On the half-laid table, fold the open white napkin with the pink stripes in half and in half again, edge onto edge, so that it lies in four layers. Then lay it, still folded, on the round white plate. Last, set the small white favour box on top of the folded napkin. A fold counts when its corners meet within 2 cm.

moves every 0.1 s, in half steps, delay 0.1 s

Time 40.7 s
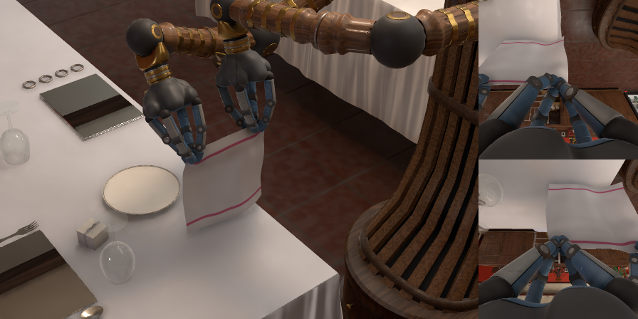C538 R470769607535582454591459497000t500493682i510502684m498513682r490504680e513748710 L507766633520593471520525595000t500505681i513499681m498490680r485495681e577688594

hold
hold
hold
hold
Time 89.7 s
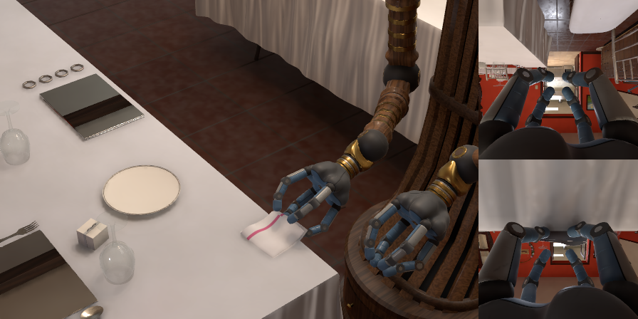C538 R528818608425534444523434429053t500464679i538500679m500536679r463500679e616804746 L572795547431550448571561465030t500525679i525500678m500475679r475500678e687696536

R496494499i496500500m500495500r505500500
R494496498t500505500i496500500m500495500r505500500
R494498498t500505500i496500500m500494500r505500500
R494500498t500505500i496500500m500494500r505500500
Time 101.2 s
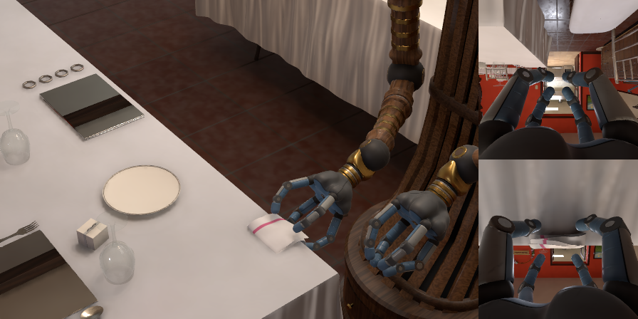C538 R529827610425534444523434429096t500442679i559500679m500558679r442500679e619804747 L572795547431550448571561465030t500525679i525500678m500475679r475500678e687696536

R491498495
hold
hold
R500498503
hold
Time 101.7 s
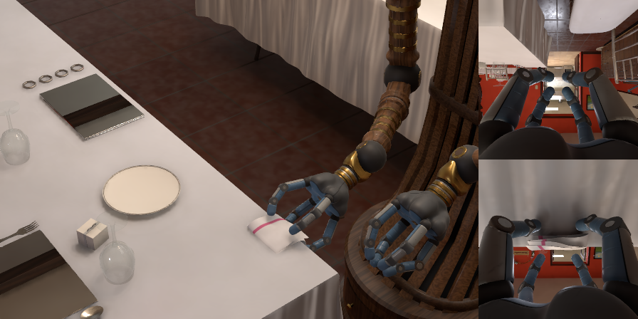C538 R527827608425534444523434429096t500442679i559500679m500558679r442500679e617804745 L572795547431550448571561465030t500525679i525500678m500475679r475500678e687696536

Rt500506500i494500500m500495500r506500500
Rt500511500i489500500m500489500r511500500
R500496503t500512500i488500500m500488500r512500500
R500494503t500512500i488500500m500488500r512500500
Rt500512500i488500500m500488500r512500500
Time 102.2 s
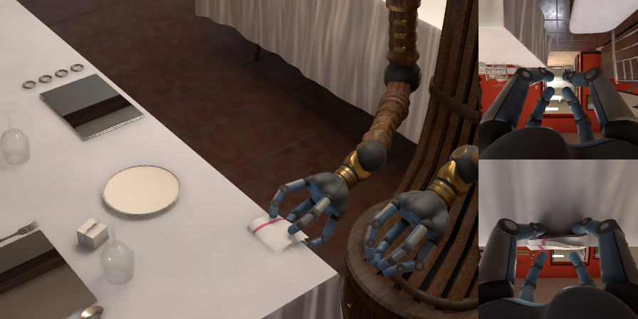C538 R527826608425535444523434429074t500454679i548500679m500548679r453500679e617804746 L572795547431550448571561465030t500525679i525500678m500475679r475500678e687696536

R499496501t500512500i487500500m500488500r512500500
R497494500t500505500i488500500m500490500r506500500
R497492500t500505500i493500499m500495500r506500500
R496492502t500501500i496501499m500499500r502500500
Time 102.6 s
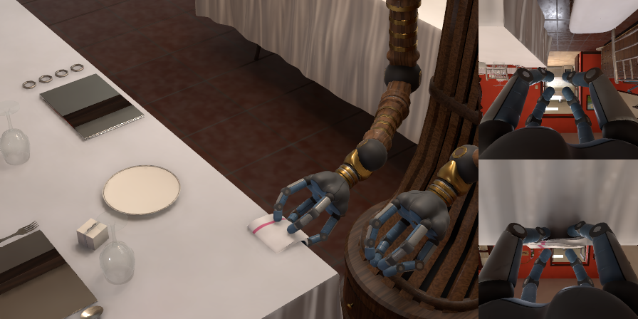C538 R528826608425535444523434429050t500465679i539498680m500535679r464500679e617804746 L572795547431550448571561465030t500525679i525500678m500475679r475500678e687696536

R496490502t500509496i485502494m500489495r513500495 L500498503
R499490501t500516493i477501490m500479490r522500490
R500490503t500516493i478501490m500479490r521500490
R502492504499500501500t500508497i489500495m500489495r511500495
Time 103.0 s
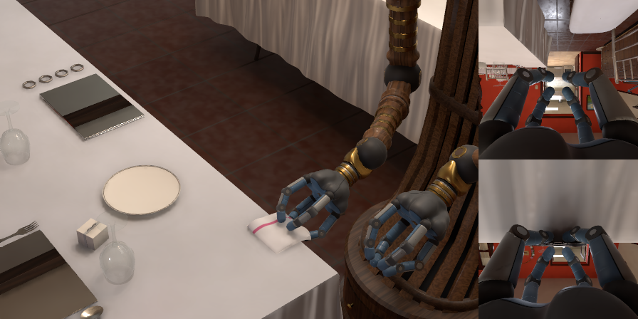C538 R528824608425535444523434429023t500477674i521500673m500520673r481500673e617804746 L572795547431550448571561465030t500525679i525500678m500475679r475500678e687696536

R503492503t500500502i501500502m500501502r499500502
R503492503t500496504i506501505m501506505r494500505
R502492504t500495503i507501505m500507505r493500505
R502492504t500496502i507500504m500507504r493500504
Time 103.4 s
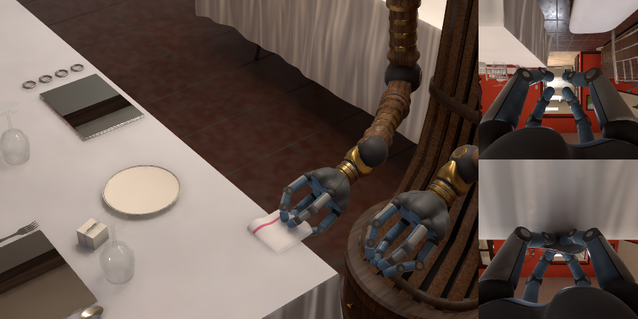C538 R528823609425534444523434429020t500479676i519500674m500519674r482500674e618804746 L572795547431550448571561465030t500525679i525500678m500475679r475500678e687696536

R501492501t500498502
R501492501t500498502i503500502m500503502r496500502
R502492504i503500501m500503501
Ri502500501m500502501
